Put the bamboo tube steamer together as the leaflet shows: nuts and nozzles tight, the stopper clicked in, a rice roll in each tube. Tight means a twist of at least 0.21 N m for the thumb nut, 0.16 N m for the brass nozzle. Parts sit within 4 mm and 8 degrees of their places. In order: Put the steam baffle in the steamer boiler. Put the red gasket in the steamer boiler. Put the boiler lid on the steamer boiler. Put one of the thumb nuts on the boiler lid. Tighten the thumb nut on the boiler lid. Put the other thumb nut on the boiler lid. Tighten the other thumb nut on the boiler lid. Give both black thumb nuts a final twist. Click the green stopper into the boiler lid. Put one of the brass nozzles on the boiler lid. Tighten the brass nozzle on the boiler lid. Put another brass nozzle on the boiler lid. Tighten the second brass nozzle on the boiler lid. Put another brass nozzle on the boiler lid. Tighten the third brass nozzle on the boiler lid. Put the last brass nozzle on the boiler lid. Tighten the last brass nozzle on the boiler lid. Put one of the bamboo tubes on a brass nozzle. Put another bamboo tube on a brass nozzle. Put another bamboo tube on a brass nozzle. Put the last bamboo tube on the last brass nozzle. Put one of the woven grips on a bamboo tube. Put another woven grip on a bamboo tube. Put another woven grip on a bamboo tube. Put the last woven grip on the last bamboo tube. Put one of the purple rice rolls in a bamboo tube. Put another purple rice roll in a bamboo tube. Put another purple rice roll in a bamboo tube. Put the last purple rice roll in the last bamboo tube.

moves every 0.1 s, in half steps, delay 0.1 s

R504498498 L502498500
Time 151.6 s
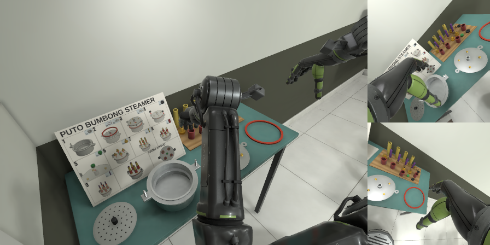C538 R596582393499600500466500594096t515488623i521606624m504606625r487607622l472604602e676556392 L507593349500600500535500406096t515512623i521394624m504394625r487393622l472396602e513585262

hold
R502498500 Li501500500r500511501l500502501
L504496498i502500500m501500500r500542494l502524507
Lm502500500r502564467l506554496
Li502500500r503552448l507561468
Lr502524456l504538454
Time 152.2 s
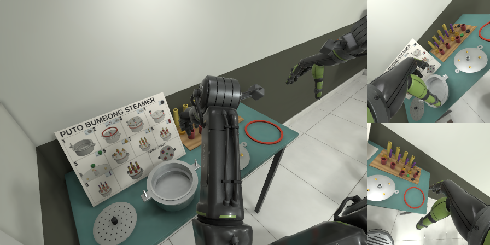C538 R596582393499600500466500594096t515488623i521606624m504606625r487607622l472604602e675556392 L507593349500600500535500406096t515512623i523395624m505394625r488437614l474422609e513585262

Ll502512463
Lr500500495l500500483
Lr500499495l501500494
Rm500498500 Lr500499496
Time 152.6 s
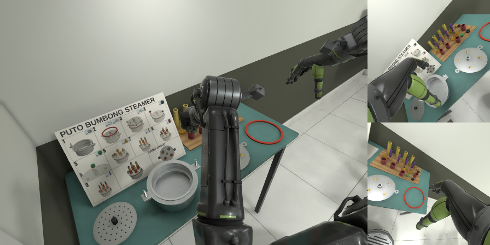C538 R596582393499600500466500594096t515488623i521606624m504606625r487607622l472604602e675556392 L507593349500600500535500406096t515512623i524395624m506394625r490461570l479461562e513585262

Ri498500500m500481499r500489501l500498501
Ri496500500m500456485r500458494l502476507
Ri495500500m502445462r502436467l506446496
Rm502458456r503449447l507439468
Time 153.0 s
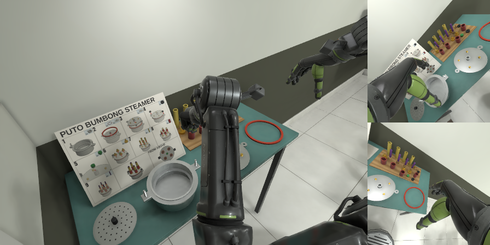C538 R596582393499600500466500594092t515488623i519606624m504584623r487591622l472598605e675556392 L507593349500600500535500406096t515512623i524395624m506394625r490460567l479461559e513585262

Ri498500500m502482468r502476456l504462454
Rl502488463
Rm500499494l500500483
Rm500500496r500501495l501500494 Lt500499500i500501500m500501500
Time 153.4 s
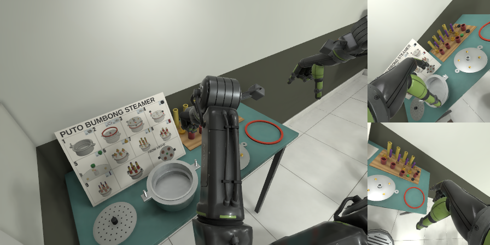C538 R596582393499600500466500594072t515488623i516605624m506544579r490539571l478539565e675556392 L507593349500600500535500406096t515512623i524395624m506394625r490460567l479461559e513585262

Rr500500498 L494502496500498500500
Rr500500498 L478508491500494500500i500502501
Rr500500499 L461514484500490500500t500498501m500503500
L447518478500486500500t500497501i500503501m500501500
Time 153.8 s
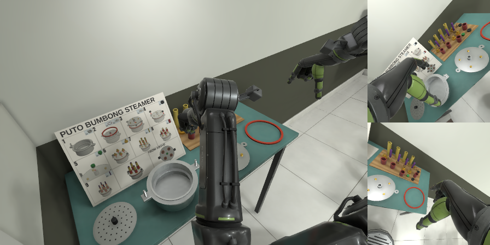C538 R596581393499600500466500594072t515488623i516605624m506544575r490540568l479539559e675556392 L505594348501600500537500407096t515511623i524396625m506395625r490460567l479461559e512587263

L437524475500484502500t500495501i500502500
L431528475500482502500t500490502i500503501m500502501r500500499
L429530473500480500500t500496500i500504500m500505500
L425530472498480500500t500497500i500505500
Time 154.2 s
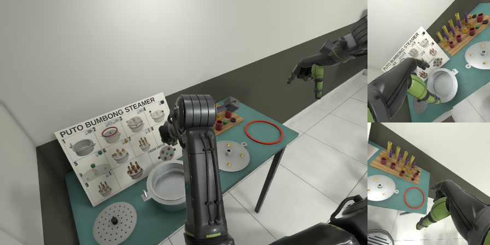C538 R596582393499600500466500594072t515488623i516605624m506544575r490540567l479539559e675556392 L491599343500600501547500412093t515505625i524399625m506396625r490460566l479461559e511600265

L424530470498480502500t500498499i500503499m500504499
L424528470498480502500t500497500i500503500m500505500
L424528470500480502500t500496500i500504500m500505500
L426528469500480502500t500496500i500505500m500505500
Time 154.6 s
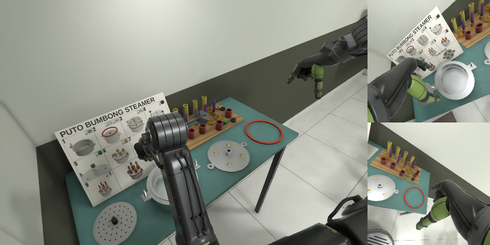C538 R596582393499600500466500594072t515488623i516605624m506544575r490540567l479539559e676556392 L475606337501600500560499420083t515501624i524404625m506402625r490460566l479461559e511608267

L426530467500480502500t500495500m501505500
L424528470500480502500t500495500i500504500m501505500e502500494
L426530469498480502500t500495500i500505500m500505500
L428534469498478502500t500496500m500505500
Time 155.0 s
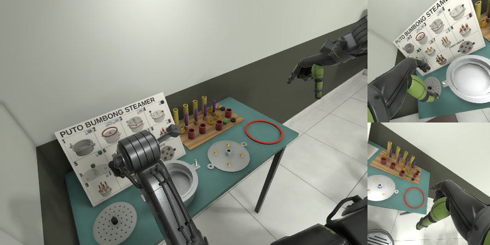C538 R596582393499600500466500594072t515488623i516605624m506544575r490540567l479539559e676556392 L458613331501600501571500430072t515496624i524409625m507409625r490460566l479461559e512610267

L431544473500480502500t500496500i500504500m500505500
L435550477500482502500t500496500i500505500m500505500
L441560481500484502500t500496500m500505500
L451566482500486502500t500499500i500501500m500501500
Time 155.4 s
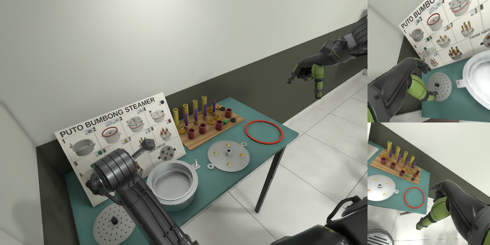C538 R596582393499600500466500594072t515488623i516605624m506544575r490540567l479539559e676556392 L443623325501600500580499441061t515491624i524415625m506415625r490460566l479461559e512610267

L461568488500488502500t500491500i500504500m500505500r500500499l500500499
L468564494500490502500t500496500i500505500m500505500r500500501l500499500
L476552495500492502500t500496500r500500501l500500501
L484540497500494502500t500496500r501500500l500500501
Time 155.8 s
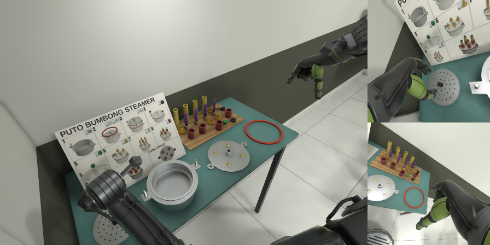C538 R596582393499600500466500594072t515488623i516605624m506544575r490540567l479539559e676556392 L433638322501600500586499448049t515484625i524420626m506420625r490460566l479461559e512613268

L490522498500496502500t500489498i500505499m500505499r500500497l500500498
Lt500498500i500502500m500502500r500500499l500500499
L502500498t500503500i500499500m500499500l500500501
Li500498501m500498501r500500502
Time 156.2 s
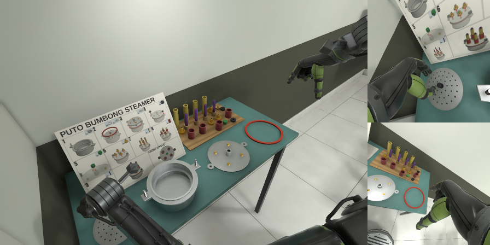C538 R596582393499600500466500594072t515488623i516605624m506544575r490540567l479539559e676556392 L430644322500600500587500451037t515477624i524425625m506425625r490460565l478461558e512615269

Li500499500r500500501
L504496500l501500500
Lt500501500
L506494500
L508492498
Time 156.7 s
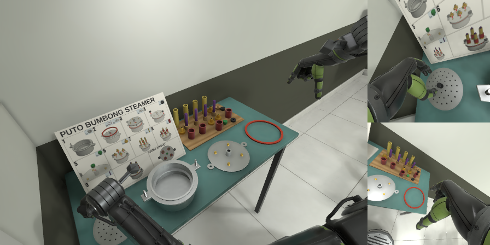C538 R596582393499600500466500594072t515488623i516605624m506544575r490540567l479539559e676556392 L430644322500600500587500451045t515483624i524423625m506423626r490460566l479461560e512615269

L506494498
hold
hold
L504504498
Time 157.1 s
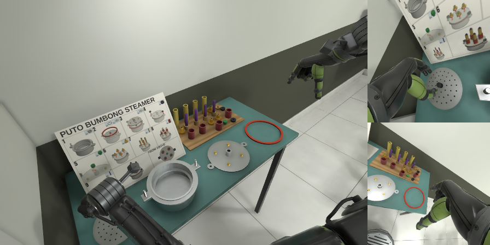C538 R596582393499600500466500594072t515488623i516605624m506544575r490540567l479539559e676556392 L430644322500600500587500451046t515484624i524423625m506423626r490460566l479461560e512615269

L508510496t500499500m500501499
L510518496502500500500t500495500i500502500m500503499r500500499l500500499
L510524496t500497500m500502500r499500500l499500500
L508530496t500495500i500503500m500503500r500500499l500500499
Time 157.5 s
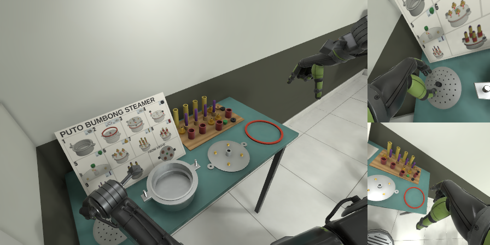C538 R596582393499600500466500594072t515488623i516605624m506544575r490540567l479539559e676556392 L431647321500600500587500451044t515482624i524423625m506424625r490460566l479461560e513617268

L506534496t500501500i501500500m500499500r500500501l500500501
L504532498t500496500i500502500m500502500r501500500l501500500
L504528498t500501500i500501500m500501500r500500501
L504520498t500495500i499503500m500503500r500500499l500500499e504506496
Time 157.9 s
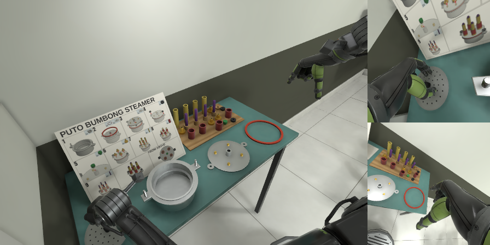C538 R596582393499600500466500594072t515488623i516605624m506544575r490540567l479539559e676556392 L432654321500600501587500451039t515480624i524425625m506425625r490460566l479461560e514622268

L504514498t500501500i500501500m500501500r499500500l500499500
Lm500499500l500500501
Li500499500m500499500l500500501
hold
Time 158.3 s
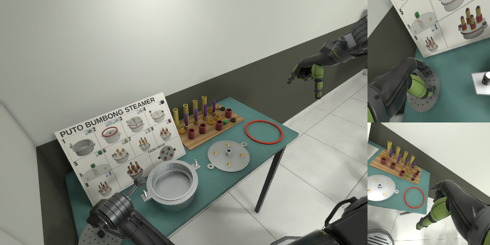C538 R596582393499600500466500594072t515488623i516605624m506544575r490540567l479539559e676556392 L432658321500600501587500451036t515478624i524427625m506427625r490460566l479461560e515623267

hold
L498496496t500502500i500499500m500499500
L494496492t500503500i500497500m500497500
L489494486
L487494481t500501500i500499500m500499500
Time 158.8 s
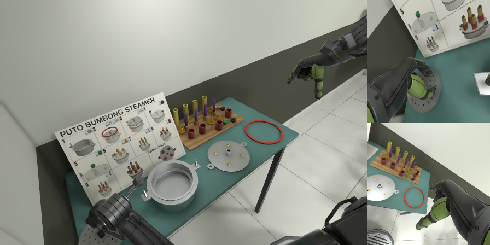C538 R596582393499600500466500594072t515488623i516605624m506544575r490540567l479539559e676556392 L431658320500600501587500451040t515481624i524426625m506426625r490460566l478461560e515623267

L485494475
L485496473t500499500
L487496473i500501500m500501500
L489498474m500500501
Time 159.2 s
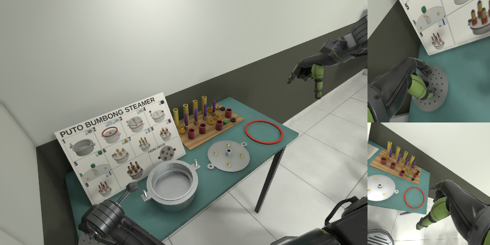C538 R596582393499600500466500594072t515488623i516605624m506544575r490540567l479539559e676556392 L427657315500600501587500451042t515482624i524424625m506424625r490460566l478461560e514621268

L491500480i500501500m500501500
L495500488
L500498494
hold
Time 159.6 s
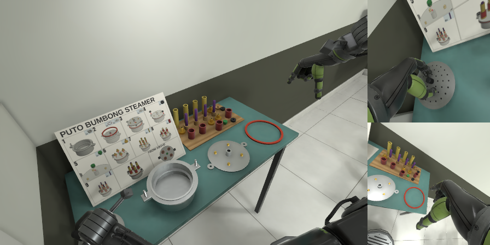C538 R596582393499600500466500594072t515488623i516605624m506544575r490540567l479539559e676556392 L425658311500600501587500451041t515481624i523425625m506425625r490460566l478461560e514620268

hold
Lt500495500i500505500m500505500
hold
Li500505500m500505500
Lt500496500i500505500m500505500
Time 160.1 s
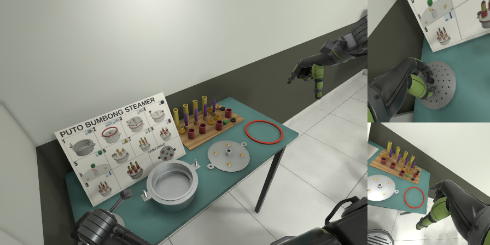C538 R596582393499600500466500594072t515488623i516605624m506544575r490540567l479539559e676556392 L425658311500600501587500451034t515478624i524429625m506429625r490460566l478461560e514620268

Lt500496500i500505500m500505500
Lt500496500i500505500m500505500
Lt500496500i500505500m500505500
Lt500496500i500505500m500505500
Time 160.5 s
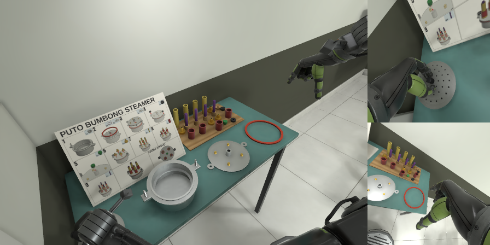C538 R596582393499600500466500594072t515488623i516605624m506544575r490540567l479539559e676556392 L425658311500600501587500451024t515473624i524435625m506435625r490460566l478461560e514620268

Lt500496500i500505500m500501500
Lt500496500i500505500m500499500
L504496498t500495500i500505500
Lt500495500
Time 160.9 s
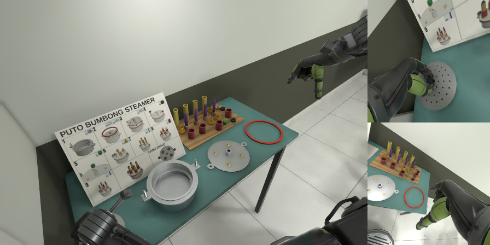C538 R596582393499600500466500594072t515488623i516605624m506544575r490540567l479539559e676556392 L425658311500600501587500451015t515469624i524441626m506437625r490460566l478461560e514620268

Lt500499499i500502499m500501499
Lt500494498i499504498m500504499r500500499l501500499
Lt501490497i499505498m500506498r501500497l501500497
Lt501489496i499505498
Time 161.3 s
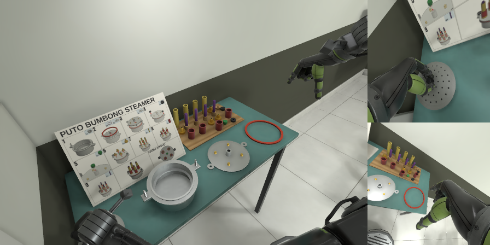C538 R596582393499600500466500594072t515488623i516605624m506544575r490540567l479539559e676556392 L425658311500600501587500451011t515466624i524443625m506437625r490460566l478461560e514620268

Lm500505498r500500497l501500497
Lt501490497i499505499m499506498r500500497l501500497
L504488500i499504499r500500497
L504478500r500500497l500500498
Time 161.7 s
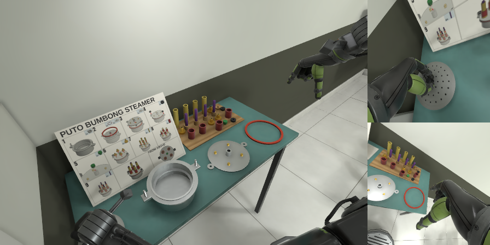C538 R596582393499600500466500594072t515488623i516605624m506544575r490540567l479539559e676556392 L425658311500600501587500451009t516465623i524445625m506438625r490460562l479461556e514620268

L504468500r500500497l500500498
L506458502
L510448504m500507497r500499498l500499498
L514440505t500489497i499504499m500508497
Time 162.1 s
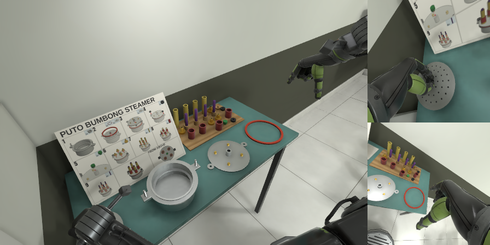C538 R596582393499600500466500594072t515488623i516605624m506544575r490540567l479539559e676556392 L425653311500600501587500451008t516464624i523446625m506438625r491460559l479461553e513618268

L518428507t500487495i499505498m500509496
L520420509t500485495i499506498m500510496r499499499l500499499
L523416513
L529420517l500499499
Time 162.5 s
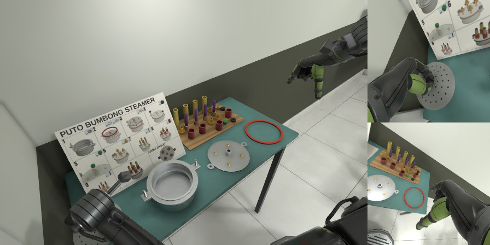C538 R596582393499600500466500594072t515488623i516605624m506544575r490540567l479539559e676556392 L428639313500600501587500451007t516464624i523446625m506438625r490459557l479460552e512612266

L541430524r500499499l500499499
L552442534500504500500
L566464541498506500500
L576482544500508498500
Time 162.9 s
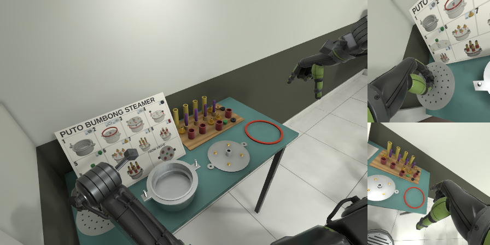C538 R596582393499600500466500594072t515488623i516605624m506544575r490540567l479539559e676556392 L435624319500600501587501450006t515463624i524447625m506438625r490458556l478458551e511608266

L578494546500508498500
L576496546500508500500i499504499m500511495r500499499
L576496548500508500500e504512498
L578496548500508498500
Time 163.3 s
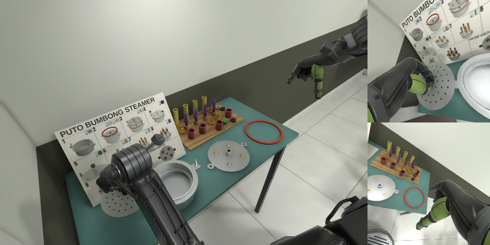C538 R596582393499600500466500594072t515488623i516605624m506544575r490540567l479539559e676556392 L451622329500600500584500445006t515463624i524447625m506438626r490458556l478458551e512614266

L578496548500506498500
L576496548500508500500
L574496549500508500500
L572500549500508498500
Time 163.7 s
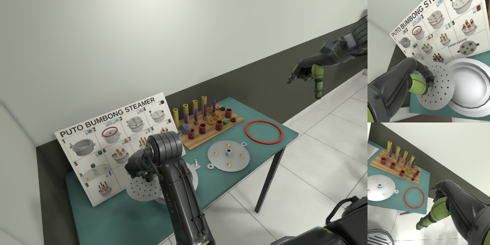C538 R596582393499600500466500594072t515488623i516605624m506544575r490540567l479539559e676556392 L468622340500600500581500441006t515463624i524448625m506438625r490457555l478458551e513614266

L566512543502506498500
L552524532502504500500
L531534519e504518498
L512538505500502500500
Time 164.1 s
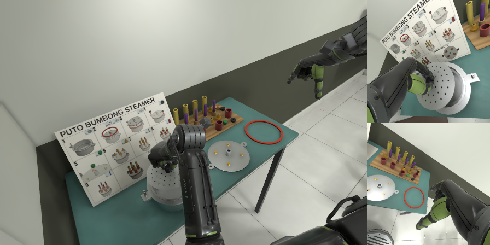C538 R596582393499600500466500594072t515488623i516605624m506544575r490540567l479539559e676556392 L481625349500600500578500438006t515463624i524448625m506438625r490457555l478458551e512612267

L504534498
L502522498
L502508500i499503498m500512494
hold
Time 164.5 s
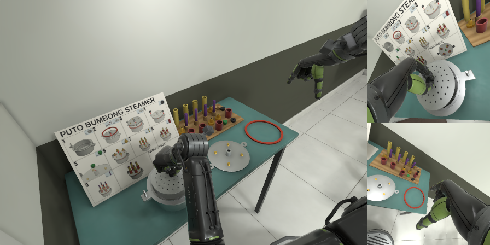C538 R596582393499600500466500594072t515488623i516605624m506544575r490540567l479539559e675556392 L482633349500600500578500437006t515463624i524448625m506438625r490457555l478458551e513618267

hold
hold
L502496498
hold
L504500500
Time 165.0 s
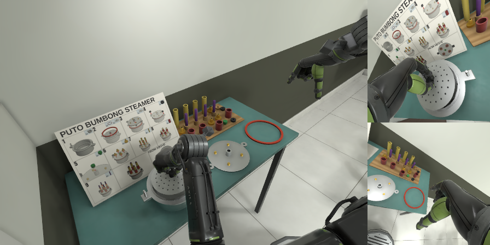C538 R596582393499600500466500594072t515488623i516605624m506544575r490540567l479539559e676556392 L482633349500600500578500437006t515463624i524447624m506438625r490457555l478458551e513618267

L502504500
L502506500
L502508500
L502508500t500487495i499502499
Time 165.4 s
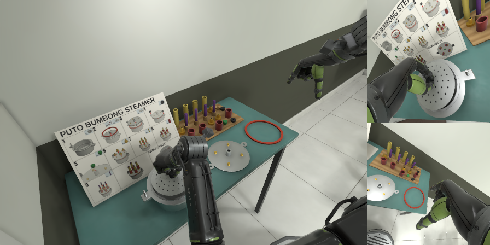C538 R596582393499600500466500594072t515488623i516605624m506544575r490540567l479539559e676556392 L482635350500600500578500437006t515463624i523447624m506438625r490457555l478458551e514619267

L502508500
L502508500
L502508500
L502506500
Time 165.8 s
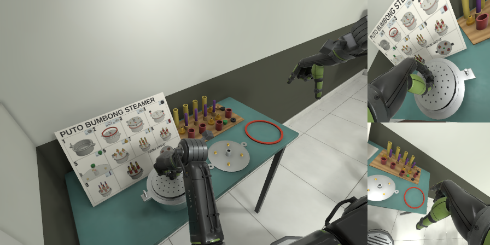C538 R596582393499600500466500594072t515488623i516605624m506544575r490540567l479539559e676556392 L482638350500600500578500437006t515463624i523447624m506438625r490457555l478458551e514620266

L502506498
L502508498
L502508498
L502506498
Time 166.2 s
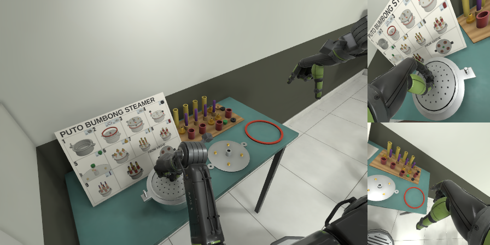C538 R596582393499600500466500594072t515488623i516605624m506544575r490540567l479539559e676556392 L482640350500600500578500437006t515463623i523447624m506438625r490457555l478458551e515622266

L502506500
L502508500
L502508498
L502508498
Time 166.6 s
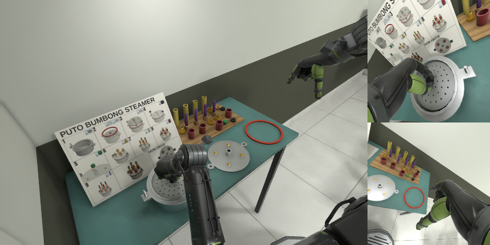C538 R596582393499600500466500594072t515488623i516605624m506544575r490540567l479539559e676556392 L482642350500600500578500437006t515463623i523447624m506438625r490457555l478458551e515624266

L504508500
L504508500
L502506500
L500506500t499487495i500502500m500513494
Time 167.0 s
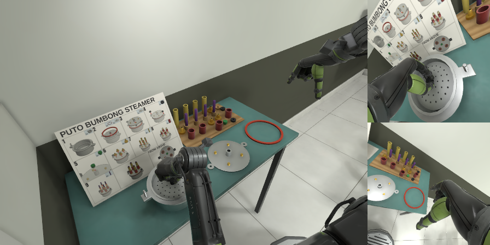C538 R596582393499600500466500594072t515488623i516605624m506544575r490540567l479539559e676556392 L482645350500600500577500437006t515463623i523447624m506438625r490457555l478458551e516625266

L502508498
L504508498
L504506500
L502496500
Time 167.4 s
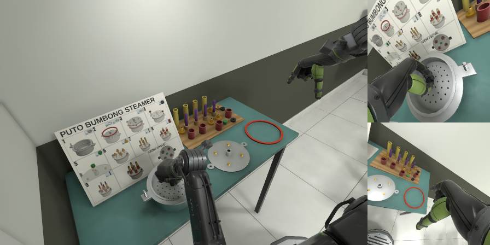C538 R596582393499600500466500594072t515488623i516605624m506544575r490540567l479539559e676556392 L481647350500600500578500437006t515464624i524448625m507438625r490457555l478458551e517626265

hold
hold
hold
L504496498
hold
